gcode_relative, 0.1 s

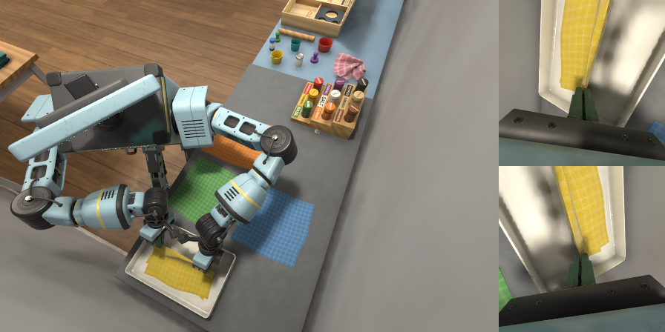R 478 79 55, 41 -24 -88, 77 -43 48, 2. L 573 248 56, 42 -23 -88, -77 43 -48, 2. Base. Camera 641 421 927, -45 0 -89, 7 100 -4

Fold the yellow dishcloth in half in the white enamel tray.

T1 G91 G1 X-4.5 Y2.4 Z-4.8 A-0.1 B-0.4 C0.0 S0.0
T2 G91 G1 X-4.3 Y2.9 Z-4.7 A-0.2 B-0.2 C0.0 S0.0
